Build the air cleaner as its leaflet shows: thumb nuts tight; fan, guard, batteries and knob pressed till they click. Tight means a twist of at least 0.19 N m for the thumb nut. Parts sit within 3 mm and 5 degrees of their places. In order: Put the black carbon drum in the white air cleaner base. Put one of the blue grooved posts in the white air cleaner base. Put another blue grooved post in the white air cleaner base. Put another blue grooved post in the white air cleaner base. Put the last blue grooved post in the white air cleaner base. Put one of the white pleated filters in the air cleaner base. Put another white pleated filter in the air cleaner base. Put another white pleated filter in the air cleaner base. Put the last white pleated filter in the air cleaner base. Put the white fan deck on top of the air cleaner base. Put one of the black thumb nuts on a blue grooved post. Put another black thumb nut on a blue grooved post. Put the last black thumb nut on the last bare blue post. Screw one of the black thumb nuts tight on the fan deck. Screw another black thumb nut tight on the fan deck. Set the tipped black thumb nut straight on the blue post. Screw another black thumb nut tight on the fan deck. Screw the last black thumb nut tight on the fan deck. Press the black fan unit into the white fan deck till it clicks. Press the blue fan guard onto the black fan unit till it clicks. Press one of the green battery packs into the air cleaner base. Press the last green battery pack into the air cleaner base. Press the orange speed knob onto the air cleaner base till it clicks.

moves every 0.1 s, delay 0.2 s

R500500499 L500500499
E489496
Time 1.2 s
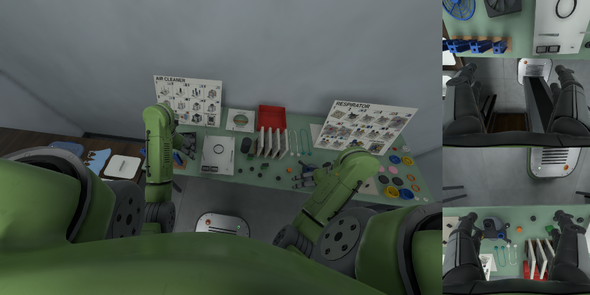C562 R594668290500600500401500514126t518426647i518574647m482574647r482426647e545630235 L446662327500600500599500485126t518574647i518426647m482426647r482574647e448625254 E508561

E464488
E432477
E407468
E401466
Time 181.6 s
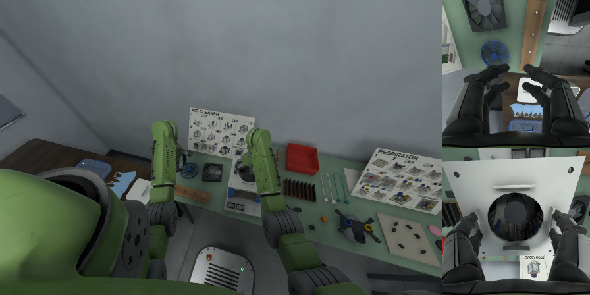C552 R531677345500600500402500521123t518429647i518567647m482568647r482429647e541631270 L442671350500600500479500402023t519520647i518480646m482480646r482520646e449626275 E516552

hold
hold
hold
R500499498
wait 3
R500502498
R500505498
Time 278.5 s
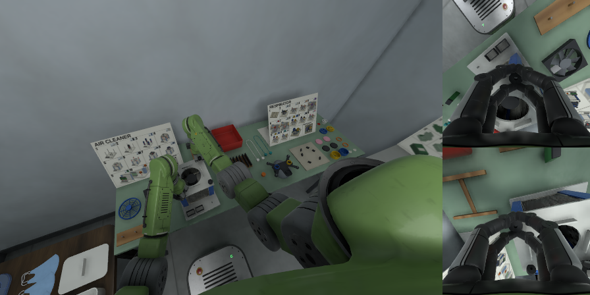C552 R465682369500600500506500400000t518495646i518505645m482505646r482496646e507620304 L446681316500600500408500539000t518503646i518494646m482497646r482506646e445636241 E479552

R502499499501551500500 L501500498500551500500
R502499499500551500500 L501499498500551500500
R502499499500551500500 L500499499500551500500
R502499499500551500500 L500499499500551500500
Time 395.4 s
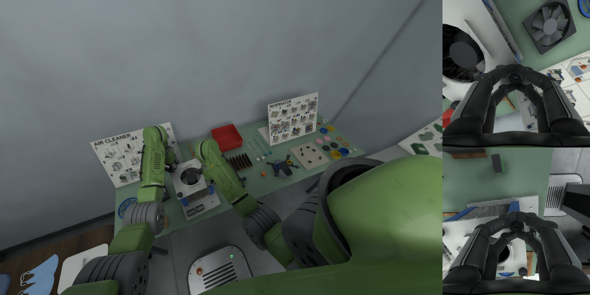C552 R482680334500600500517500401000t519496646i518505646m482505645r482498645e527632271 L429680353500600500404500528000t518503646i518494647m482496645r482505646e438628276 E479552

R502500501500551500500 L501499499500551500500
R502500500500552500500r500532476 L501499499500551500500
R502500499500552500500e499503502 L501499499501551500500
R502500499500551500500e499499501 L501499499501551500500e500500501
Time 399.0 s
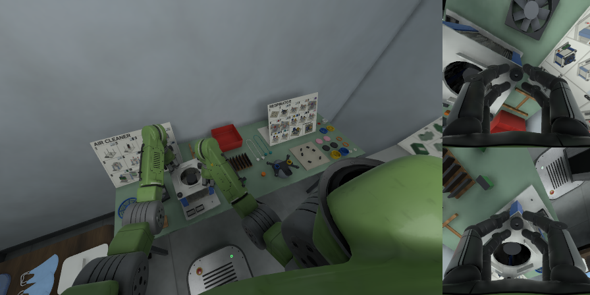C552 R483679334500600500502500400020t519482646i518518646m482517647r482482647e526630272 L429678352500600500409500541020t519518647i518482646m482482646r482518646e438628276 E479552

R500500498500440500500 L501499499500441500500
R500500499500441501500 L500501499500441500500
R500501499500441500500 L500502499500440500500
R500502499501441500500e501488499 L500503498500440500500
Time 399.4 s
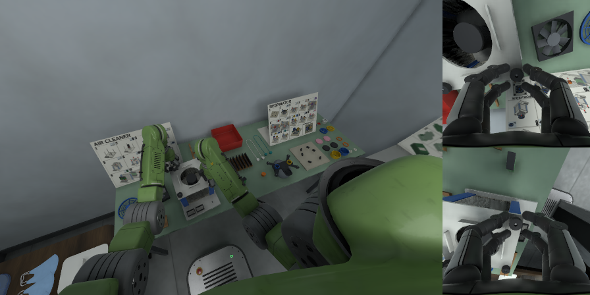C552 R482679334500600500577500436020t519482646i518518646m482517647r482482647e527626271 L429678353500600500409500459020t519518647i518482646m482482646r482518646e438629277 E479552

R500503499501440500500 L500502499501441500500
R501503499500441501500 L500502499501441500500
R501503499500442500500 L501502498500441500500
R501501499500445500500 L500501499500444500500
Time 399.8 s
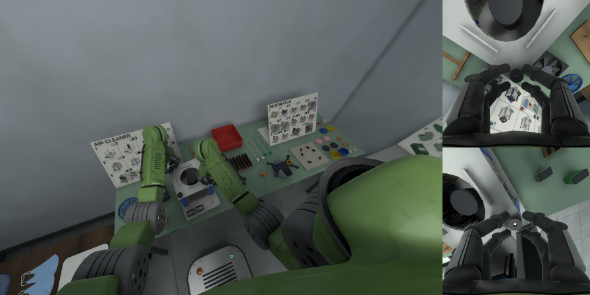C552 R482680334500600500599500516020t519482646i518518646m482517647r482482647e527623271 L429680353500600500470500404020t519518647i518482646m482482646r482518646e438630276 E479552

R500500499500450500500 L500500499500450500500
R500499499500466500500 L500499499501466500500
R500499499500482500500 L500499498501482500500
R500499498500493500500 L500499498500493500500
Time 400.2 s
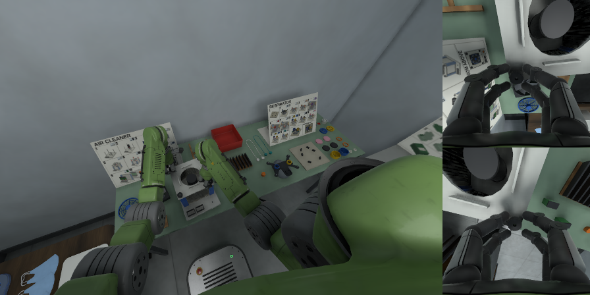C552 R483681334500600500559500581020t519482646i518518646m482517647r482482647e527620271 L429681353500600500547500412020t519518647i518482646m482482646r482518646e438630277 E479552

L500499499
hold
hold
R501500499500501500500t500505500i500495500m500495500r500505500 L501499499500501500500t500495500i500504500m500504500r500496500
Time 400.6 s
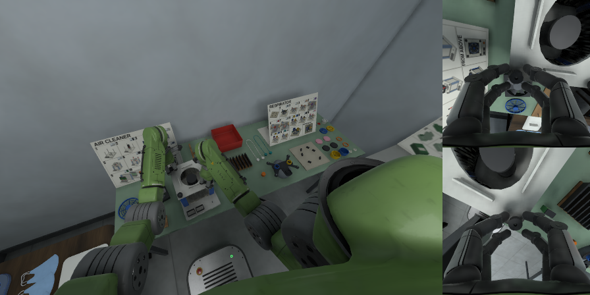C552 R483681334500600500554500584020t519482646i518518646m482517647r482482647e527620271 L429681353500600500553500415020t519518647i518482646m482482646r482518646e438630277 E479552

R501500499500505500500 L501499498500505500500
R500500499500522500500t500505500i500495500m500495500r500505500 L500499498501522500500t500495500i500504500m500504500r500496500
R500499499500540500500t500505500i500495500m500495500r500505500 L500499499501540500500t500495500i500505500m500505500r500496500
R500499499500549500500t500505500i500495500m500495500r500505500 L500499499500549500500t500495500r500496500
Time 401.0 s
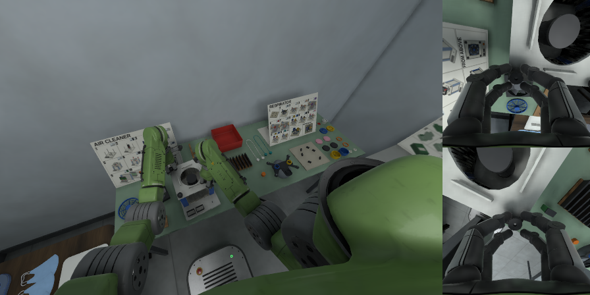C552 R483681334500600500564500577011t519487647i518514646m482513647r482487647e527621271 L429681352500600500541500409011t519513647i518485646m482486646r482514646e438630276 E479552

R500499499501551500500t500505500i500495500m500495500r500505500 L500499499500551500500t500495500i500505500m500505500r500496500
R500500499501551500500t499500500i500495500m500495500r500506500 L500499499500551500500t500495500i500505500m500505500r500495500
R501500499500551500500t500499500i500495500m500495500r500505500 L500499499500551500500i500505500m500505500r500495500
R501499499500551500500t500506497i500492496m500492496r500508496 L500499499500551500500i500505500m500505500r500495500
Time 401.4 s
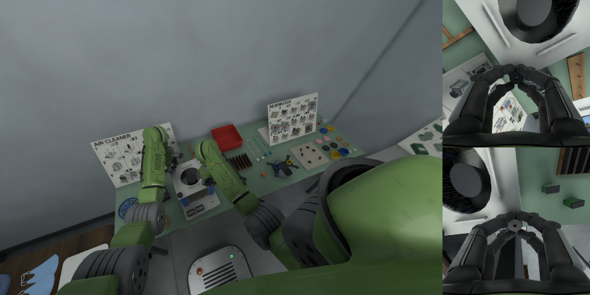C552 R483681334500600500599500516000t519492647i518508647m482508647r482493647e527624271 L429681352500600500472500404000t519506647i518491647m482491647r482509646e438630276 E479552

R500499499500551500500t500518492i500480488m500478487r500521487 L500500498500551500500t500496498i500505498m500504498r500496498
R500500500500551500500t500526486i500469479m500467477r500533477 L500499499500551500500t500488494i500516492m500515492r500485492
R500500500500551500500t500526485i500468477m500467477r500532477 L501499499500551501500t500479488i500529482m500528482r500471482
R500499500500551500500 L501499499500551501500t500474483i500536474m500535475r500465475
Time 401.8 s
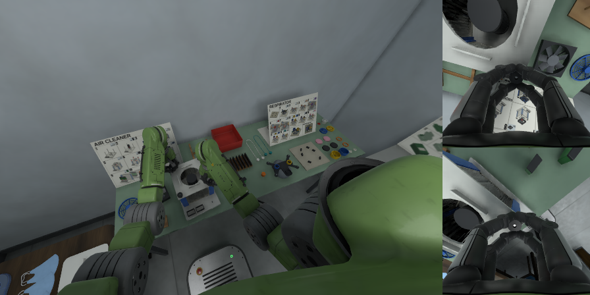C552 R483681334500600500584500446000t519494646i518504645m482504645r482497645e527627271 L429681353500600500415501448000t519505646i518493647m482495646r482506646e438629276 E479552

R501499500500551500500t500524485 L501499499500552500500i500536475r500465476
R501499501500551500500m500466476 L501500499500552500500t499475484m500532478
R501499501500551500500 L501499499500551500500r500467477
R502499500500552499500 L501499499500551500500m500532477
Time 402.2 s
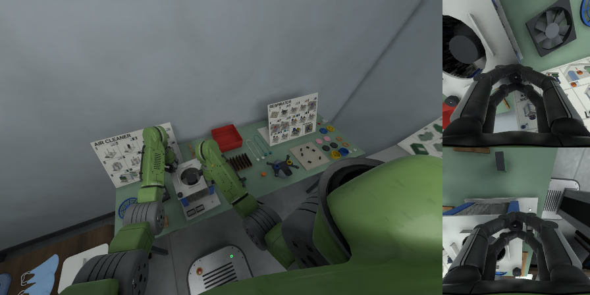C552 R483681334499600500527500404000t519495645i518504645m482505646r482497645e527631271 L429681353500600500402500518000t519503646i518493646m482497645r482505645e438628276 E479552

R502500500500552499500e499504502 L501499499500551500500
R502500500500551500500e499500502 L501499499500551501500e500501501
R502500500500551500500 L501499499501551501500
R503500500500551500500 L501499499500551500500
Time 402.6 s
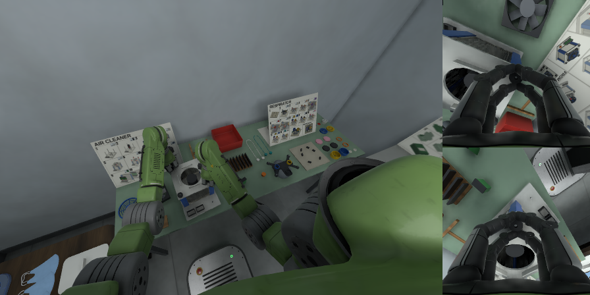C552 R482681334499600500447500415000t519495645i518504645m482506646r482497645e527632272 L429681353500600500446500584000t518503646i518493646m482496645r482505646e439627276 E479552

R502499500500551499500 L501499499500551500500
R502500499500551500500 L501499499500551500500
R501500498500551500500 L501499499500552500500
R500499499500551500500 L500499499501551500500
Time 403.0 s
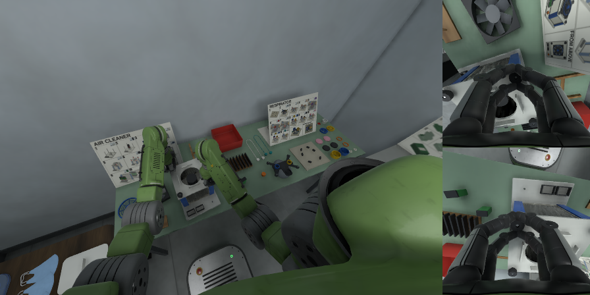C552 R483681334500600500407500464000t519495646i518504645m482504645r482498644e526635272 L429680352500600500507500600000t518503646i518493646m482496645r482505646e438627276 E479552

R500499499500551500500 L500499499501551500500
R500499499500551500500 L501499499500551500500
R500500500500551500500 L501499499500552500500
R500500500500551500500 L501499499500551500500
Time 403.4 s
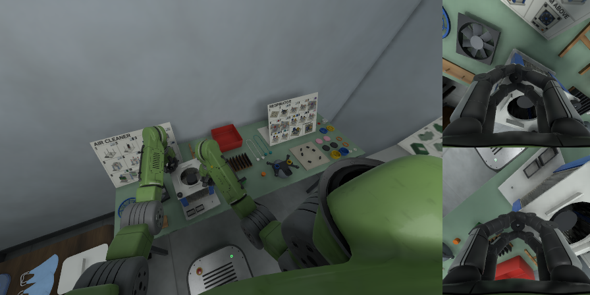C552 R483680334500600500406500535000t519495646i518504645m482505646r482498644e526638273 L429680353500600500572500569000t518503646i518493646m482496645r482505646e438625276 E479552

R501499500500551500500 L500499499500551500500t500476484
R501499501500552500500 L501499499500551500500
R501499500500548500500r500529479 L501499499501548500500
R502499500501531500500 L501499499501531500500
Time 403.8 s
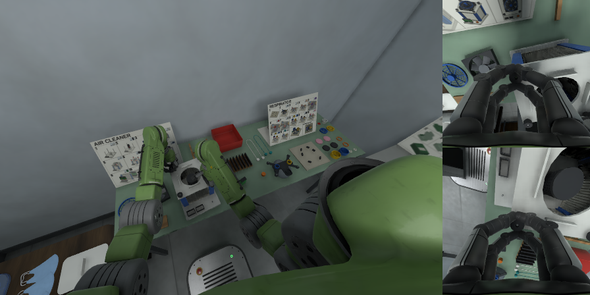C552 R482681334500600500454500589000t519496645i518503644m482505646r482499644e525640273 L429680352500600500600500503000t519503646i518493646m482496645r482505646e438623276 E479552

R502499500501512500500i500470479 L500499499500512500500
Rm500464474 Lt500478486i500533478m500530479r500469479
R502499500500500500500 Lt500483490i500527484m500524485r500475485
hold
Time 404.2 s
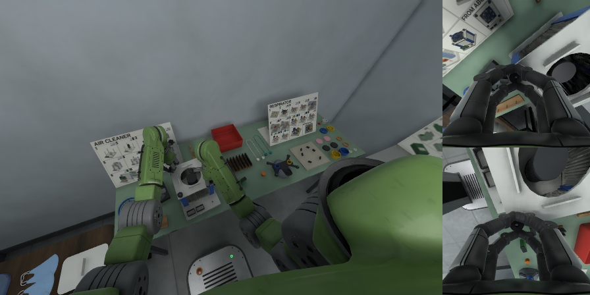C552 R482681334500600500480500598000t519496645i518502644m482507647r482499643e525642274 L429680353501600500597499476000t519503646i518493646m482496645r482506646e438623276 E479552

R502499500500496500500m500463474r500529480 L501499499500496500500i500526485m500524486
R502498500500476500500t499515490i500479487m500473482r500519487 L501498499500477500500t500490494i500518490m500516491r500483491
R502497500500454500500t499500498i500499498m500493494r500500499 L501497499500455500500t500504499i500502497m500499498r500499498
R502496500500442500500t499489501i500513502m500508499r500485503 L501496499500443500500t500513501i500490501m500488501r500511501
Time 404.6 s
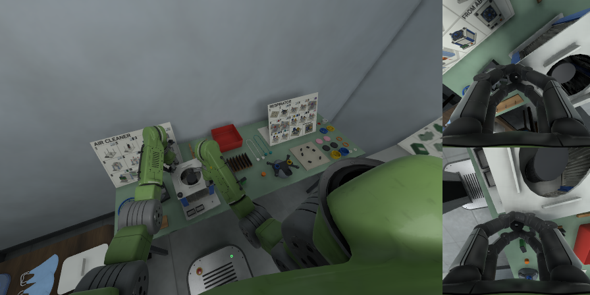C552 R483680334500600500460500592000t519494646i518503644m482508647r482499643e525641273 L429680352501600500600499497000t519504646i518494646m482495646r482506646e438623276 E479552

R502496499500439500500t500489501i500514502m500510500r500484503 L501495499500441500500t499513501i500488501m500487501r500512501
R502496499500439500500t500491501i500513502 L501496499500441500500
R501497499501440500500i500507501r500494501 L500496499500441500500
R500498499501441500500i500502500 L500498498500441500500t500501500
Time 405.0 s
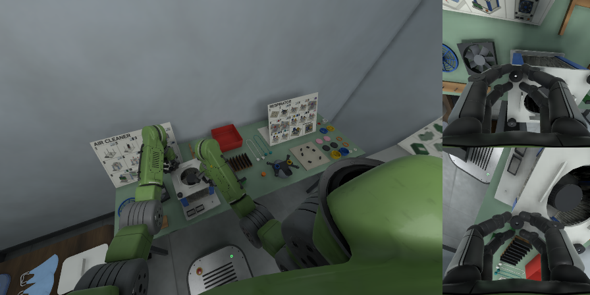C552 R483679334500600500408500540017t518483647i518516646m482516646r482484646e526638273 L429679353501600500576499565017t518517647i518484646m482484646r482516647e438624276 E479552

R500499499500441500500 L500499499500441500500
R500499499500440500500 L500499499499441500500
R500499499500440500500e501489499 L500499499499441500500
R500499499500441500500 L501500499500441500500
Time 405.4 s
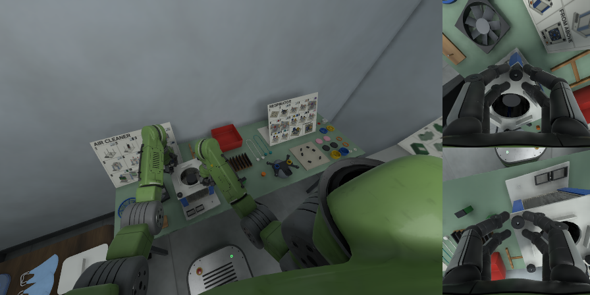C552 R483679334499600500409499458021t518482646i518518646m482518647r482482646e526635272 L429678353500600500502500600020t518518647i518482647m482482646r482518647e438626276 E479552

R500499499500441500500 L501499499500441500500
R501500498501441500500 L501500498500440500500
R500499499501441500500 L500499499500440500500
R500499499500440500500 L500499499500441500500
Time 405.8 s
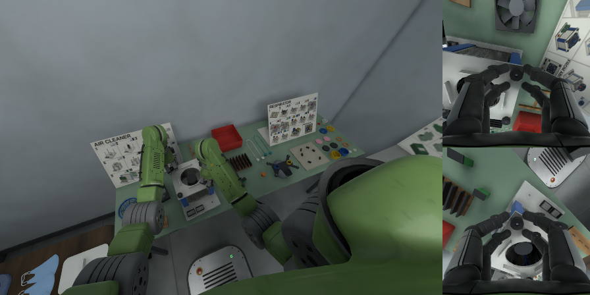C552 R483679334500600500482500402021t518482646i518518646m482518647r482482646e526631272 L429679352500600500419500559020t518518647i518482647m482482646r482518647e438628276 E479552

R500499499500440500500 L500499499500441500500
R501500499500441500500 L500499499500441500500
R500500498500441500500 L500499499500441500500
R500500499501441500500 L500500499500441500500
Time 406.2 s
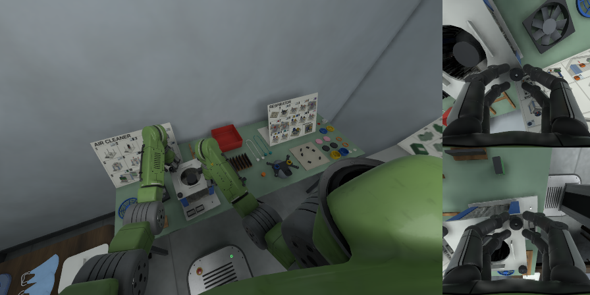C552 R483679334500600500562500422021t518482646i518518646m482518647r482482646e527628271 L429679353500600500402500479020t518518647i518482647m482482646r482518647e438629276 E479552

R500502499500441501500e501490499 L500502498500441500500
R501502499500440500500 L501502498500440500500
R501502499500441500500 L501502499500441500500
R500503499500441500500 L500503499500441500500
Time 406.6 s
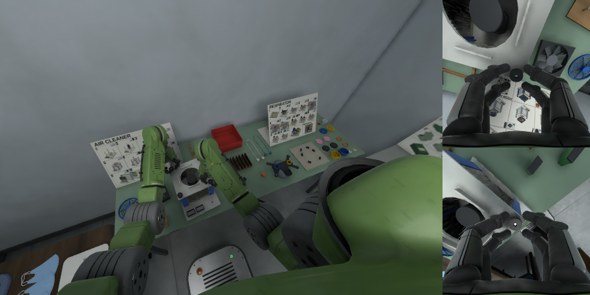C552 R483680334500600500599500485021t518482646i518518646m482518647r482482646e527624271 L429680352500600500442500418020t518518647i518482647m482482646r482518647e438630277 E479552

R500503499500441501500 L500503499501441500500
R500501499500444501500 L500501499501444500500
R500500498500450500500 L500499499501450500500
R501499499501466500500 L500499498500466500500
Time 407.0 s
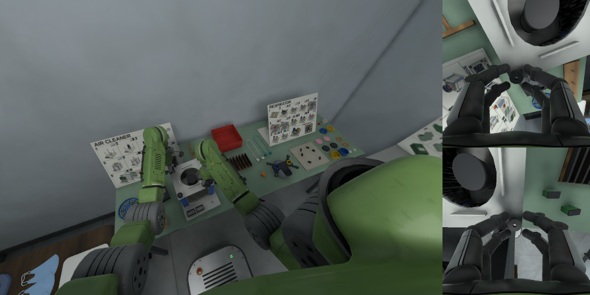C552 R483681334500600500572500569021t518482646i518518646m482518647r482482646e527621271 L429681352500600500530500405020t518518647i518482647m482482646r482518647e438630276 E479552

R501499499501482500500e500502500 L500499498500482500500
R501499499500493500500
L500499499500498500500
hold
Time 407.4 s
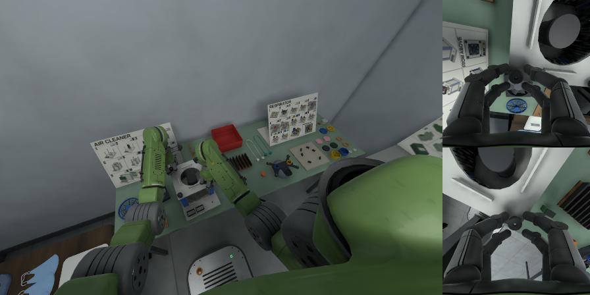C552 R483681334500600500553500585021t518482646i518518646m482518647r482482646e527620271 L429680352500600500552500415020t518518647i518482647m482482646r482518647e438630277 E479552

R500500499
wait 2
R500500499500501500500t500503500i500498500m500497500r500502500 L501500499500501500500t500497500i500503500m500502500r500497500
R500500499500505500500t500505500i500496500m500495500r500505500 L501500499500505500500t500495500i500505500m500505500r500495500
R500499499500522500500m500495500 L500499499500522500500t500495500i500505500r500495500
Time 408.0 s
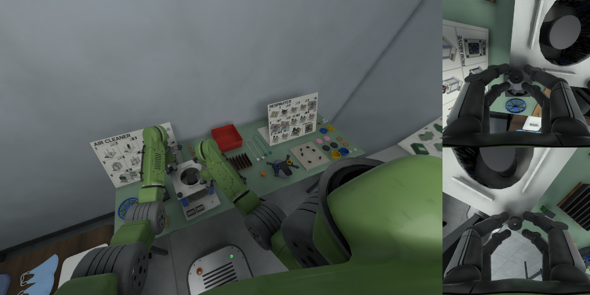C552 R483681334500600500553500585020t518482646i518518646m482518647r482482646e527620271 L429680352500600500552500415020t518518647i518482647m482482646r482518647e438630277 E479552

R501499499500540500500t500505500i500496500m500495500r500505500 L500499499500540500500t500495500i500505500m500505500r500495500
R501499499500549500500t500505500i500496500m500495500r500505500 L500499499500549500500t500495500i500505500m500505500r500495500
R500500499500551500500t500499500i500496500m500495500r500505500 L501500498500550500500t500495500i500505500m500505500r500495500
R500500499501551500500t500498500i500496500m500494500r500505500 L500499499500551500500t500495500i500505500m500505500r500494500
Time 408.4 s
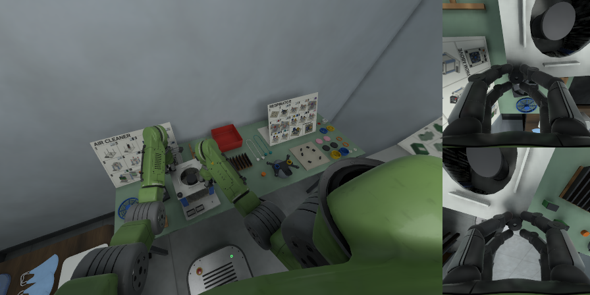C552 R483681334500600500581500559010t518488647i518514646m482512647r482488647e527622271 L429681352500600500517500401008t518512647i518488647m482487647r482512647e438630277 E479552

R500500499501551500500i500496500m500494500r500505500 L500499499500552500500t500495500i500505500m500505500r500494500
R500499499500551500500i500496500r500504500 L500499499500551500500i500505500m500505500r500499500
R500499499500551500500i500496500r500503500 L500500499500551500500t500490495i500515493m500514493r500485493
R500499500500551500500i500495500 L500499499500551500500t500480488i500529482m500528483r500471482
